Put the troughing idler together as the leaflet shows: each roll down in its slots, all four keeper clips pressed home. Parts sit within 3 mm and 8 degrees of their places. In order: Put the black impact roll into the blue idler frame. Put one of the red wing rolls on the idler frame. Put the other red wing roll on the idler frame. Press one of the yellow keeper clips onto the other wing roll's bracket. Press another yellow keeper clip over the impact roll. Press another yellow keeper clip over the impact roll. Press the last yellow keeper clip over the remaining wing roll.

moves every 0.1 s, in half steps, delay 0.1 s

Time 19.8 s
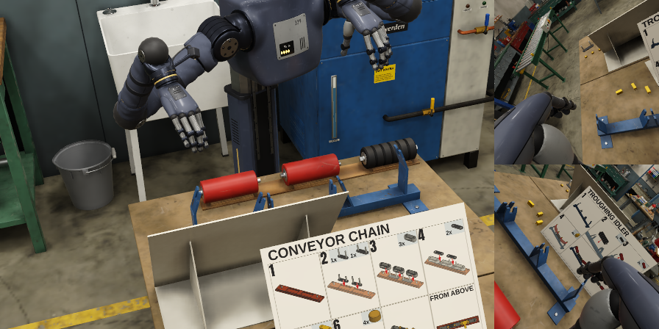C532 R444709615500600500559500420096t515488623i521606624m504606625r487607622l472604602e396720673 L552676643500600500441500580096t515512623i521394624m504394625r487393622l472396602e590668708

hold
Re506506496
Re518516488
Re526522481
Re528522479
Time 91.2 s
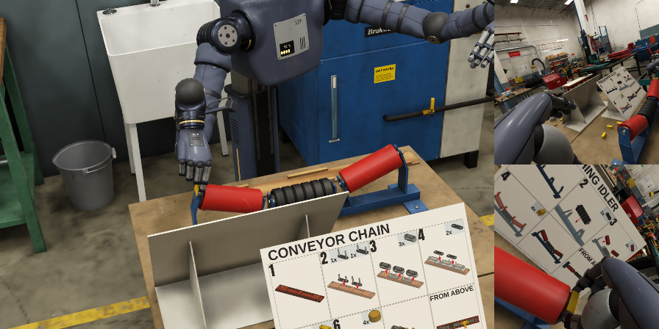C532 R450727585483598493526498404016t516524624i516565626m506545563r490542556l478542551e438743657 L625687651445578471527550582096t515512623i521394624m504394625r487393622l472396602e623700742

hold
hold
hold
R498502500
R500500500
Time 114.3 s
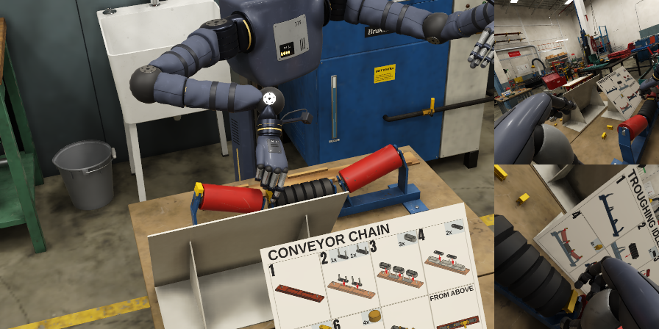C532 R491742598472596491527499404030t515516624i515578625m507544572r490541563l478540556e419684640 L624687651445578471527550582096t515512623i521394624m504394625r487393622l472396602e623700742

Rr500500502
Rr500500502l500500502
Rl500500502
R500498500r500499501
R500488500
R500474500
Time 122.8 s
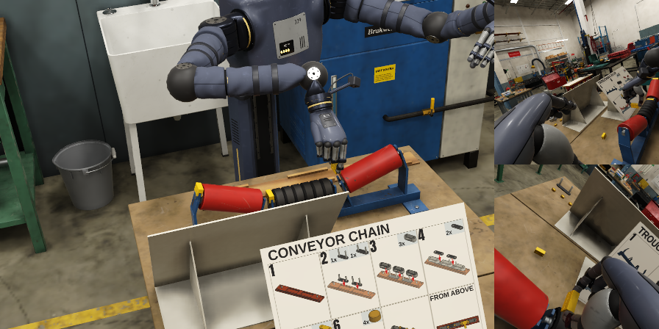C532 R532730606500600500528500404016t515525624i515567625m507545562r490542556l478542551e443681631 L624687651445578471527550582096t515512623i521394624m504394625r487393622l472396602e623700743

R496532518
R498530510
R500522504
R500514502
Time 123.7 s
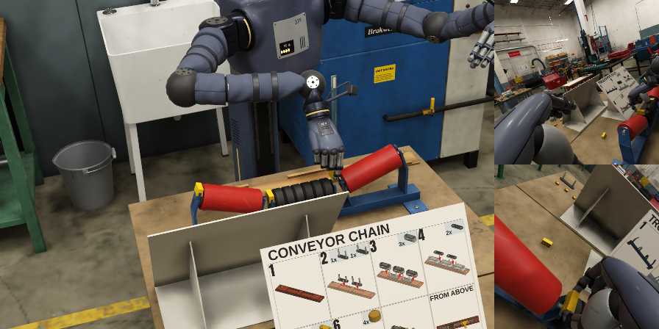C532 R531737609500600500528500404016t515525624i515567625m507545562r490542556l478542551e442684631 L624687651445578471527550582096t515512623i521394624m504394625r487393622l472396602e623700743

R500508496
R500508498498500502500
R500508502e502496500 Le500502500
R500508502500500500500
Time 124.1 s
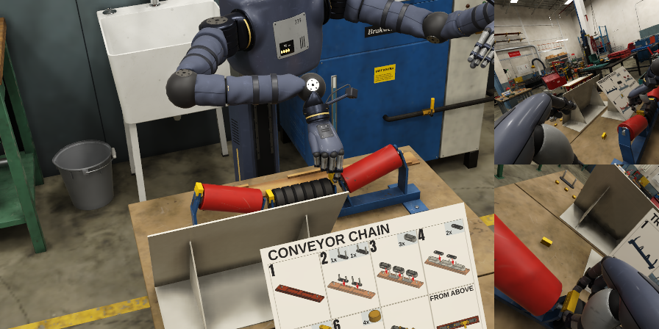C532 R531739608499600500528500404016t515525624i515567625m507545562r490542556l478542551e443684631 L624687651445578471527550582096t515512623i521394624m504394625r487393622l472396602e623700743

R500506500
R498506500
hold
hold
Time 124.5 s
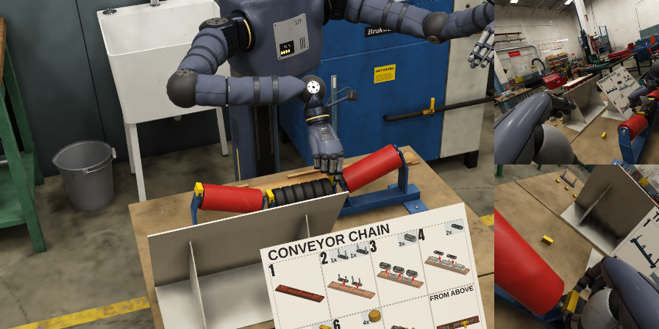C532 R531740608500600500527500404016t515525624i515567625m507545562r490542556l478542551e443684631 L624687651445578471527550582096t515512623i521394624m504394625r487393622l472396602e623700742

hold
hold
R502500502
hold
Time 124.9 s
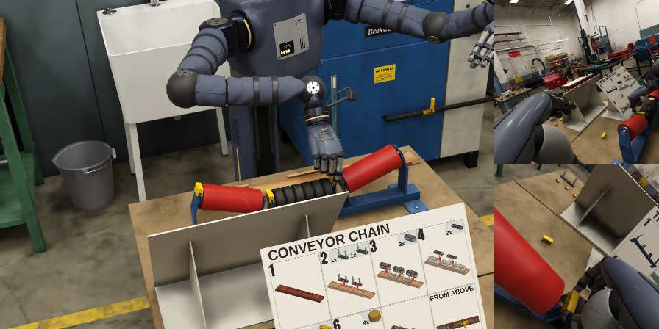C532 R531740608500600500527500404016t515525624i515567625m507545562r490542556l478542551e443684631 L624687651445578471527550582096t515512623i521394624m504394625r487393622l472396602e623700742

R500502500
R500506500
R500508500
R500508500
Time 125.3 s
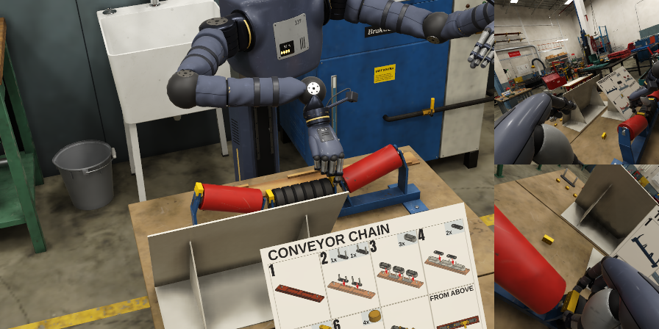C532 R531741608500600500527500404016t515525624i515567625m507545562r490542556l478542551e443685631 L624687651445578471527550582096t515512623i521394624m504394625r487393622l472396602e623700742

R500506500
R500504500
R500504502
hold
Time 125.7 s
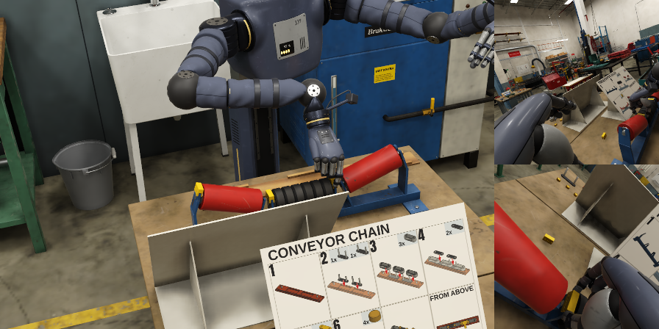C532 R531742609500600500527500404016t515525624i515566625m507545562r490542556l478542551e443685631 L624687651445578471527550582096t515512623i521394624m504394625r487393622l472396602e623700742

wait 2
R500502500
R500506500
R500506500
R498508500
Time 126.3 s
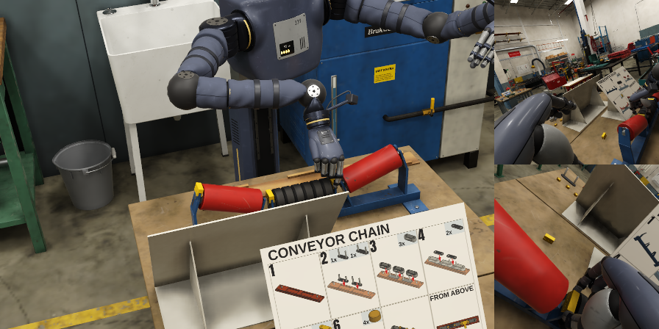C532 R531743609500600500527500404016t515525624i515566625m507545562r490542556l478542551e443686631 L624687651445578471527550582096t515512623i521394624m504394625r487393622l472396602e623700742

hold
hold
R500502500
R498498500
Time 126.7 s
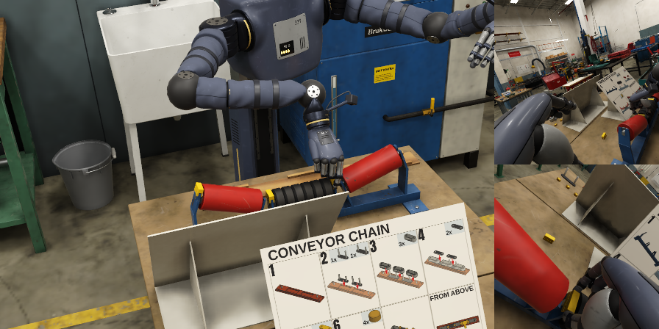C532 R531743609500600500527500404016t515525624i515567625m507545562r490542556l478542551e443686631 L624687651445578471527550582096t515512623i521394624m504394625r487393622l472396602e623700742

R498494500
R498492498
hold
hold
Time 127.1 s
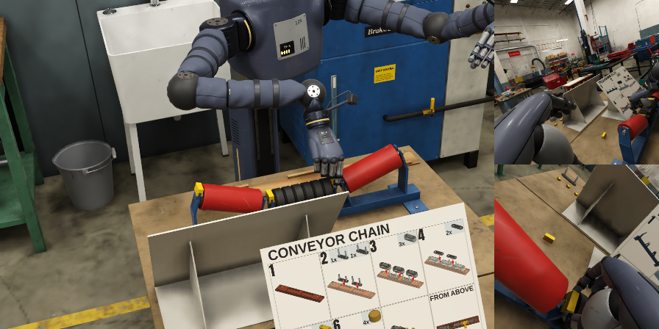C532 R531743608500600500528500404016t515525624i515566625m507545562r490542556l478542551e443686631 L625687651445578471527550582096t515512623i521394624m504394625r487393622l472396602e623700742

Rt500513497i502488497r500501500
Rt500504499i501496499
Rt500499500i500501500r500499500
Rt500498500i500502500r500499500
Rt500498500i500504500
R500500502t500497500i500505500
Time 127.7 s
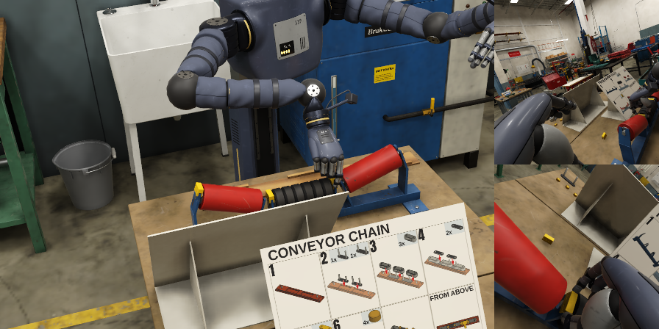C532 R531742608500600500527500404020t516522624i515568625m507545562r490542556l478542551e443685631 L624687651445578471527550582096t515512623i521394624m504394625r487393622l472396602e623700742

Rt499492500i499509500m500499505r500500503l500499503
Rt499494500m500498507r500499504
Ri500505500m499499508r500499507l501498506
Rm499500506l500499503
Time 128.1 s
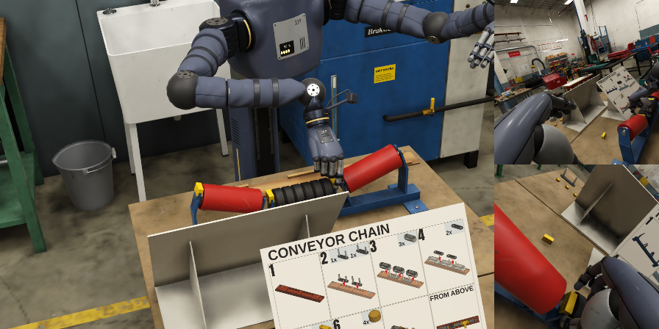C532 R531742608500600500527500404030t515515624i515577625m507543568r490541560l478540553e443685631 L624687651445578471527550582096t515512623i521394624m504394625r487393622l472396602e623700742

Rm500500504r500499504
Rm500500503r500500502l500500502
Rr500500502
Rl501500503
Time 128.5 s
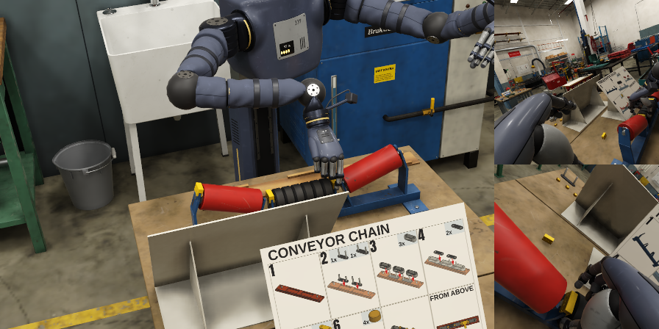C532 R531742608500600500527500404031t515515624i515578625m506543574r490540565l478539557e443685631 L624687651445578471527550582096t515512623i521394624m504394625r487393622l472396602e623700742

hold
R500498500
R498488500
R498474500
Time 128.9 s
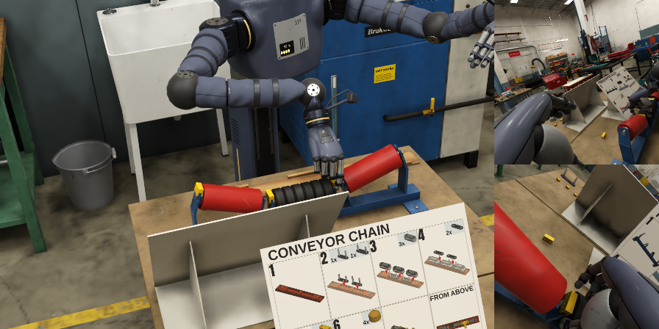C532 R531741608500600500528500404031t515515624i515578625m506544574r490540566l479539559e443685631 L624687651445578471527550582096t515512623i521394624m504394625r487393622l472396602e623700742

R500460500
R504450500500498500500
R510454494500490502500e504476500
R514468488498482504500
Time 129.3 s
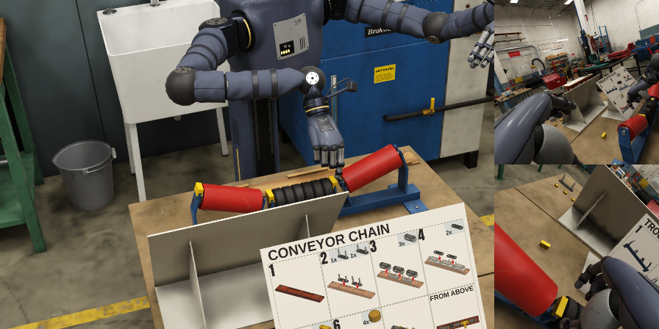C532 R532731608499600500531500405031t515515624i515578625m506544574r490540566l479539559e443681631 L624687651445578471527550582096t515512623i521394624m504394625r487393622l472396602e623700743

R520484484496474504500
R522494479494470504500
R522498479494468504500
R522500479494468506500
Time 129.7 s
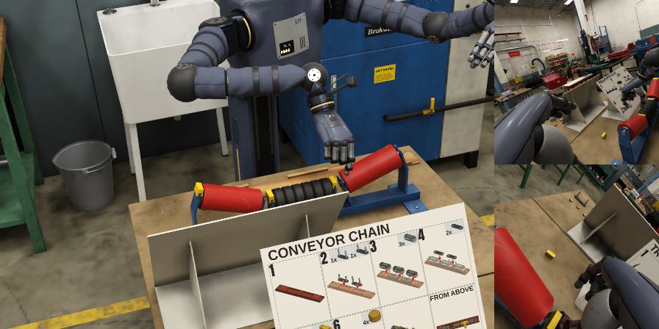C532 R536729604496600496551498414031t515515624i515578625m506544574r490540566l479539559e444680631 L624687651445578471527550582096t515512623i521394624m504394625r487393622l472396602e623700743

R522500479494468506500
R524502479496468504500
R524502479496468504500
R522502479494468504500e508496500
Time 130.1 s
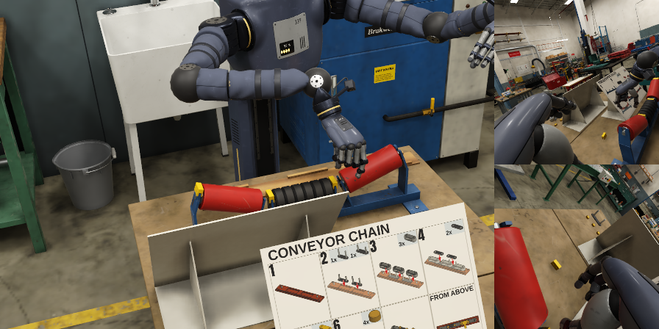C532 R541729599493599491571498429031t515515624i515578625m506544574r490540566l479539559e447681630 L624687651445578471527550582096t515512623i521394624m504394625r487393622l472396602e623700743

R521502477494468504500
R521500477494468504500
R522500479494468504500
R522502481494468504500
